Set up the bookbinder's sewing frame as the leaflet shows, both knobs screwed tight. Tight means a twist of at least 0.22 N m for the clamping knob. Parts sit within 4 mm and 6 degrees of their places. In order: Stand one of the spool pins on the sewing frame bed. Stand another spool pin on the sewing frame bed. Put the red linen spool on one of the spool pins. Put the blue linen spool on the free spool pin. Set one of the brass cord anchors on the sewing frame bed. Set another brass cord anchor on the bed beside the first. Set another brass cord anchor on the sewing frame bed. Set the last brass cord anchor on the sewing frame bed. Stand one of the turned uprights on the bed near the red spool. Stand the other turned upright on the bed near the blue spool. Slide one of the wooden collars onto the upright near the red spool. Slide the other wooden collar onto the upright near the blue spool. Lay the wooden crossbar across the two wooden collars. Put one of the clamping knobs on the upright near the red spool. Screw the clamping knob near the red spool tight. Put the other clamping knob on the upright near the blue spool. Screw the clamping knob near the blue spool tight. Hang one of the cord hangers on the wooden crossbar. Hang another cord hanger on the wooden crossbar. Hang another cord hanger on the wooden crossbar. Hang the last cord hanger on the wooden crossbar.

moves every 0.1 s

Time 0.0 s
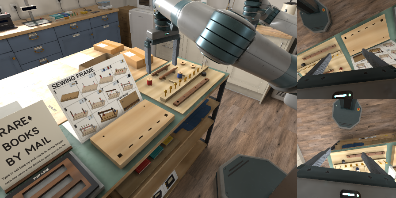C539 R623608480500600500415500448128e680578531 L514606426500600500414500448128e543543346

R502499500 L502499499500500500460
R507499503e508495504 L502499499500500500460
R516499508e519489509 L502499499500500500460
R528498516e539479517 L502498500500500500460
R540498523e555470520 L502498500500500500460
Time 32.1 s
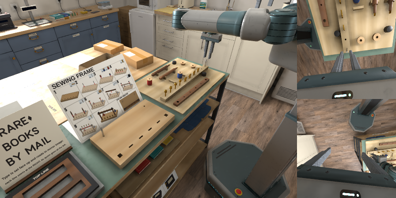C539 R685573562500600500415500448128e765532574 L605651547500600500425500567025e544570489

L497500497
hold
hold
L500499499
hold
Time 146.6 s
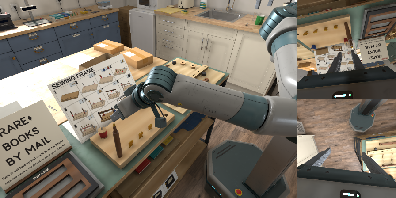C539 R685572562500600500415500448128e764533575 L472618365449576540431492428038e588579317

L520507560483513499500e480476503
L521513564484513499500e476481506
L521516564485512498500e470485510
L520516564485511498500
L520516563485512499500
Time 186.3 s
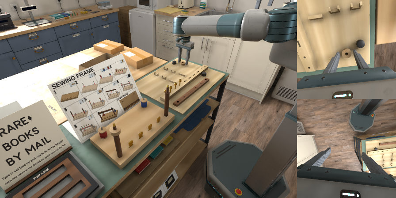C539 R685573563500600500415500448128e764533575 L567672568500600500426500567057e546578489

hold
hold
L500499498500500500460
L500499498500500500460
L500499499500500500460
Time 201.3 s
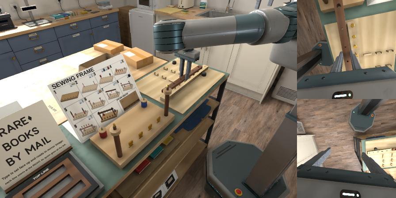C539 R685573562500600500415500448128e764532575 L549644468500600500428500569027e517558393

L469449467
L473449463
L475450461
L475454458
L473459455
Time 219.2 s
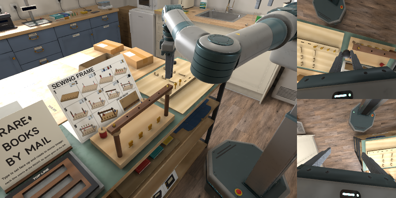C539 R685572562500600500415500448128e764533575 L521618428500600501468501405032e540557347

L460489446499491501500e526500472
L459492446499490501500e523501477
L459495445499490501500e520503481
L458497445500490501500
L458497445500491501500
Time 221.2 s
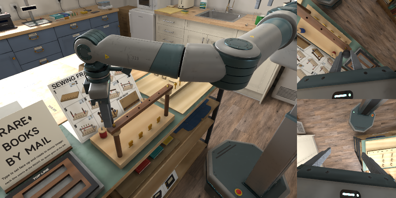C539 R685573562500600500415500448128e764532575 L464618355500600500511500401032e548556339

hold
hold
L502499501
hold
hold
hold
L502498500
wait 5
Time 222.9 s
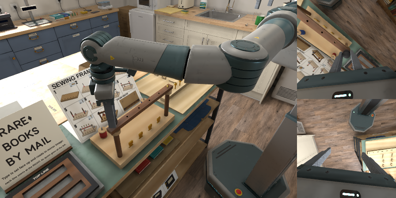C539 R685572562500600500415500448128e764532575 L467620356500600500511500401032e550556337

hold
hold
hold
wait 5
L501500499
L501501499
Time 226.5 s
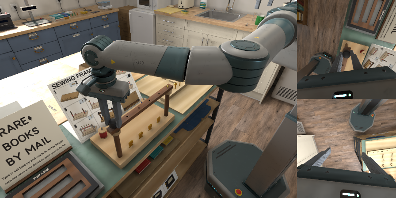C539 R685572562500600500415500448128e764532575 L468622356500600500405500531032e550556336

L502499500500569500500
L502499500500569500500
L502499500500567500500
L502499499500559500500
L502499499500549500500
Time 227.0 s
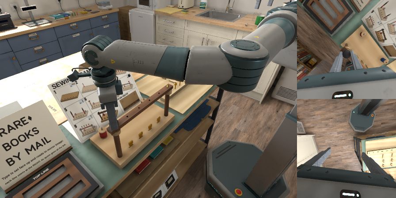C539 R685572562500600500415500448128e764532575 L468623356500600500484500599032e551556336

L501499499500532500500
Le499503501
hold
hold
hold
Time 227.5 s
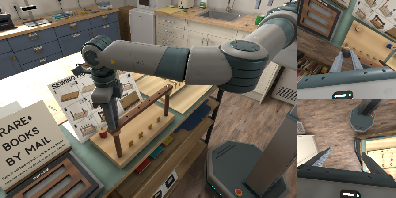C539 R685572562500600500415500448128e764532575 L468623356500600500512500599032e550557336

hold
L502499500500500500514
L502499500500500500511
hold
hold
L501498499500493500500
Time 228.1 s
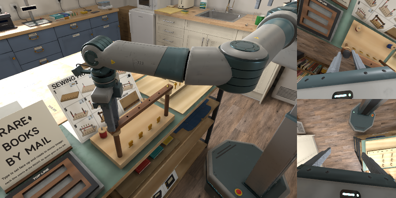C539 R685572562500600500415500448128e764532575 L468623356501600500512500599043e550557336

L501498499500480500500
L501498500500463500500
L502499500500449500500
L502499500500440500500e499503500
L502498499500435500500
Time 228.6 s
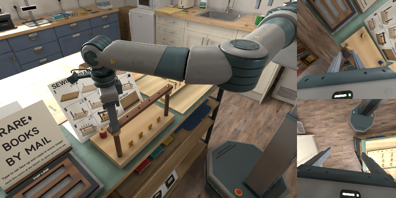C539 R685572562500600500415500448128e764532575 L468623356501600500458500591043e550556336

L502498500500434500500
L502498500499434500500
L501499500499434500500
L501499500500434500500e500502500
L501499500500434501500
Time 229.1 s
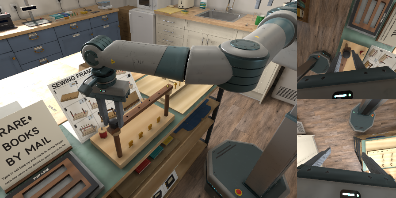C539 R685573562500600500415500448128e764532575 L468623356500600500401500515043e551556336

L502499499500434500500
L502498499500434500500
L501498500500434500500e499500501
L501498500500434500500
L501499500500434500500
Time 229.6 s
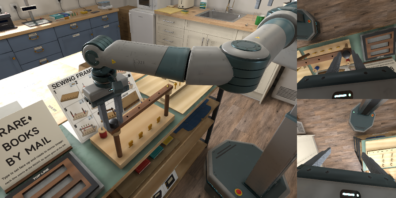C539 R685572562500600500415500448128e764532575 L468622356500600500426500433043e551556336

L502499500500434500500e498500501
L502499500500434500500
L502498500500434500500
L502499499500434500500e498502501
L501499499500434500500
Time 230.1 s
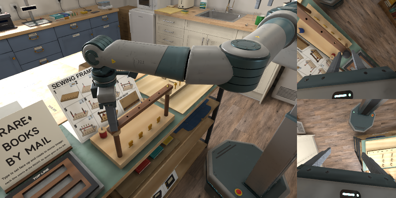C539 R685572562500600500415500448128e764532575 L468623356500600500516500401043e551556336

L501499500500434500500
L501498500500434500500
L502498500500434501500e499500500
L502498499500434501500
L502499499500434501500
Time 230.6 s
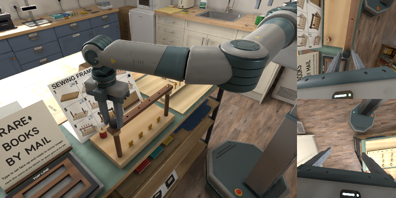C539 R685573562500600500415500448128e764532575 L468623356500600499595500468043e551556336

L502499499500434500500e499501501
L502499500500434500500
L501499500500438500500
L501499500500446500500
L502498499500460501500e500503499
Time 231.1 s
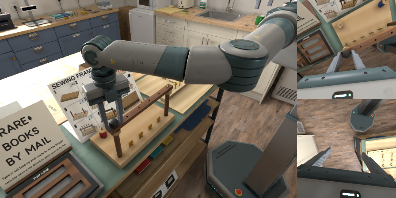C539 R685572562500600500415500448128e764532575 L468623356501600499585500552043e550556337

L502498499500478501500
hold
L501499500500498500500
L501499500500500500460
L501499500500500500460
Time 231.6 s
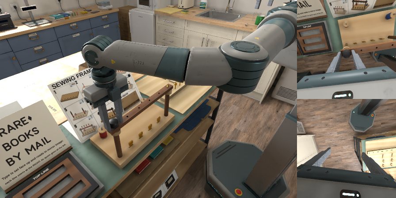C539 R685572562500600500415500448128e764532575 L468623356500600500568500573033e550557336

L502499499500500500467
hold
L502499499500507500500
L502499500500521500500
L501499500500537500500
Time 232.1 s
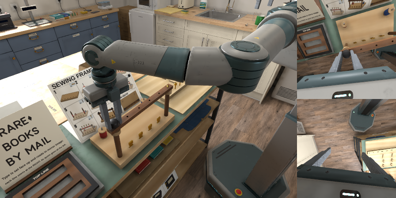C539 R685572562500600500415500448128e764532575 L468623356500600500578500563033e551557336

L501499500500552500500
L501499500500560500500
L502499500500564500500e500501500
L502499500500566500500
L502499500500566500500
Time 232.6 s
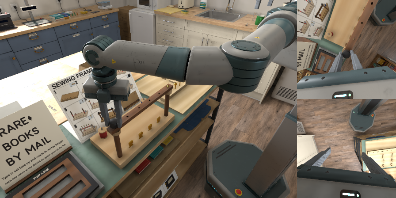C539 R685573562500600500415500448128e764532575 L468623356500600500597500477033e551556336

L501499500500566500500
L501499500500566500500e498502501
L502499500500566500500
L502499500500566500500
L502499499500566500500
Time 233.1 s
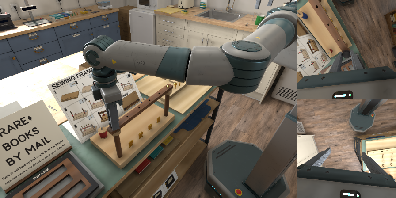C539 R685572562500600500415500448128e764532575 L468623356499600500535500406033e551556336

L502499499500567500500e498500501
L501499500500567500500
L501499500499566500500
L501499500499566500500e497502502
L502499500499566500500
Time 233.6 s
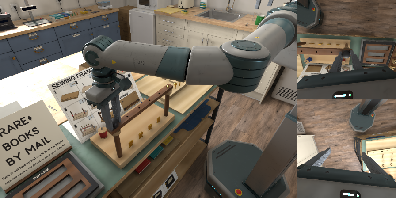C539 R685573562500600500415500448128e764532575 L468623356500600500440500420033e551556336

L502499499500566500500
L502499499500566500500
L502499499500566500500
L502499499500566500500e498503501
L501499499500566500500
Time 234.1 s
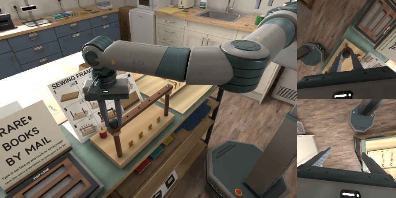C539 R685572562500600500415500448128e764532575 L468623356500600501400500506033e551556336

L501499499500566500500
L501499499500567500500
L502499499500567501500
L502499499500566501500e499500500
L502499499500566501500
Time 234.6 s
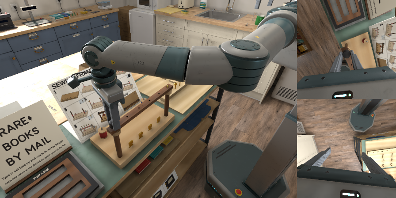C539 R685573562500600500415500448128e764532575 L468623356501600500450500587033e551556336

L501499499500562500500
L501499500500554500500
L501499500500539500500e499502501
L501499500500522501500
hold
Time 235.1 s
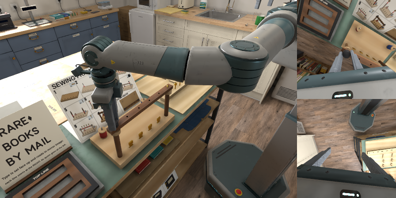C539 R685572562500600500415500448128e764532575 L468623356501600500511500599033e550557336

hold
hold
L502499500500500500500
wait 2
L501499499500500500514
L501499499500500500510
hold
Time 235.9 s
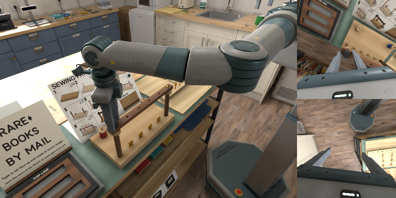C539 R685572562500600500415500448128e764532575 L468623356501600500512500599043e550557336

hold
L502498500500498500500
L502498500500486500500
L502498500500472500500
L501499500500455501500
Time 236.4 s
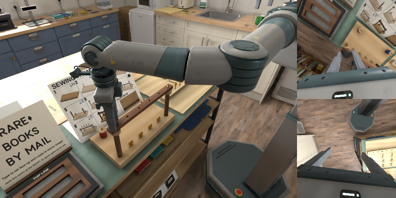C539 R685572562500600500415500448128e764532575 L468623356501600500492500600043e550556336

L501499500500444501500e499501500
L501499500500437500500
L502498500500435500500
L502498500500434500500e500501500
L502498499500434500500
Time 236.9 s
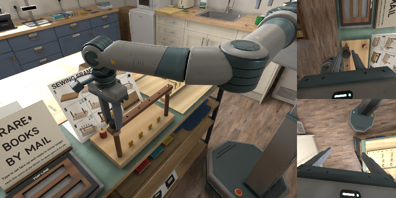C539 R685572562500600500415500448128e764532575 L468623356500600500415500552043e551556336

L502499499500434500500
L501499500500434500500
L501499500500434500500e498501501
L501498500500434500500
L501498500500434500500
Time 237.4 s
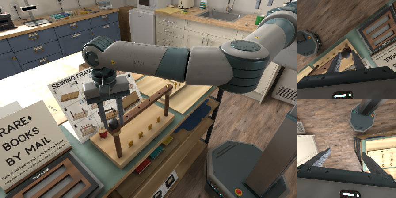C539 R685572562500600500415500448128e764532575 L468623356500600501410500457043e551556336

L502498499500434500500e499502500
L502499499500434500500
L502499499500434500500
L501499500500434500500
L501498500500434500500
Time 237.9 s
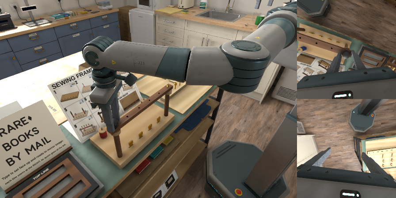C539 R685572562500600500415500448128e764532575 L468623356500600500486500401043e551556336

L501498500500434500500e499501501
L502499500500434500500
L502499500500434500500
L502499500500434500500e498502501
L502498500500434500500
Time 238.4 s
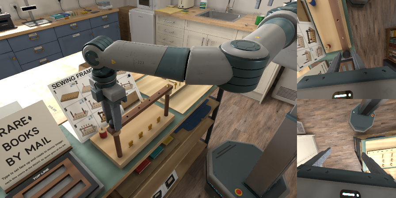C539 R685572562500600500415500448128e764532575 L468623356500600500575500434043e551556336

L502498500500434500500
L502499499500434500500
L501499499500434501500e499502500
L501499499500434501500
L501498500500435501500
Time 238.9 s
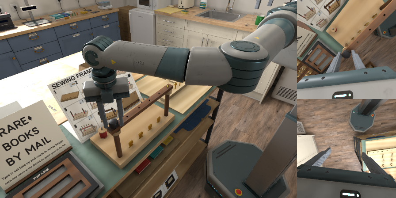C539 R685573562500600500415500448128e764532575 L468623356500600500596500527043e551557336

L502499500500442500500
L502499500500452500500
L502499500500469500500
hold
L501498499
